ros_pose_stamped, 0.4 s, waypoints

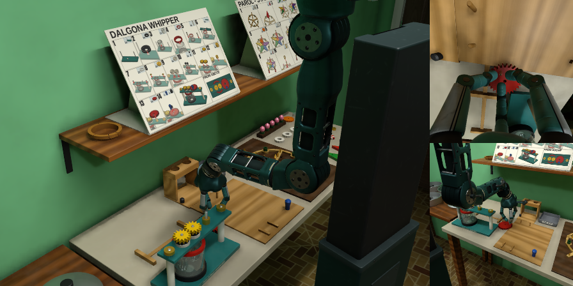R 402 33 852, 3 -8 -100, -99 17 -5, 18, tips 0 -17 153, 15 9 153, -15 8 153. Base. Camera -524 797 1698, 68 -57 -45, -64 -77 0
pose: {position: {x: 0.4019, y: 0.0333, z: 0.8521}, orientation: {x: 0.645, y: -0.763, z: 0.041, w: 0.012}}
gripper: {position: 0.0176}
thumb: {thumb_x: 0.0000, thumb_y: -0.0171, thumb_z: 0.1526}
index: {index_x: 0.0148, index_y: 0.0086, index_z: 0.1526}
middle: {middle_x: -0.0147, middle_y: 0.0085, middle_z: 0.1528}
base: {forward: 0.0000, left: 0.0000, turn_left: 0.000}

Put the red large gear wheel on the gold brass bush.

pose: {position: {x: 0.4044, y: 0.0332, z: 0.8311}, orientation: {x: 0.644, y: -0.764, z: 0.041, w: 0.011}}
gripper: {position: 0.0174}
thumb: {thumb_x: 0.0000, thumb_y: -0.0177, thumb_z: 0.1528}
index: {index_x: 0.0151, index_y: 0.0084, index_z: 0.1525}
middle: {middle_x: -0.0148, middle_y: 0.0086, middle_z: 0.1527}
